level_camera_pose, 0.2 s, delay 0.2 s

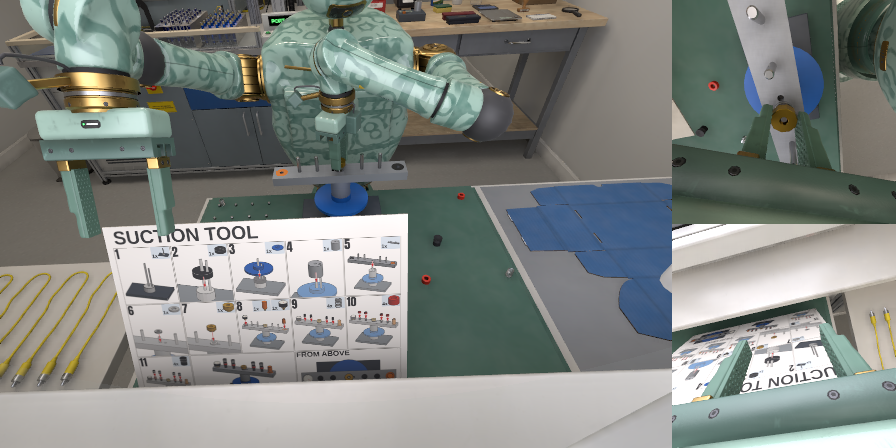R -245 243 260, -1 87 -50, -100 -2 -1, 75. L -10 397 611, 0 100 0, 41 0 91, 26. Base. Camera 577, -3 70 72, 100 5 0
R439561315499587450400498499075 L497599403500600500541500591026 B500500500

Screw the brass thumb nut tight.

L498599403499600500586500551000
